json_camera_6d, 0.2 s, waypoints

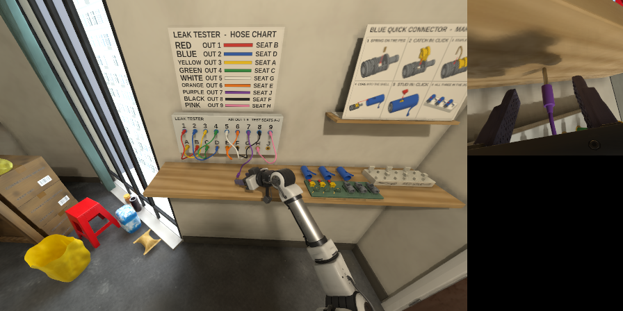R 42 105 715, -56 11 82, -74 37 -56, 60. Base. Camera 1365, 0 -84 -54
{"arm": {"position": [0.042, 0.105, 0.715], "rotation": [0.365, 0.923, 0.125, -0.743, 0.369, -0.558], "gripper": 0.060}, "base": [0.000, 0.000, 0.000]}

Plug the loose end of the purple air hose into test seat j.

{"arm": {"position": [0.031, 0.095, 0.724], "rotation": [0.355, 0.927, 0.118, -0.749, 0.358, -0.558], "gripper": 0.034}, "base": [0.000, 0.000, 0.000]}
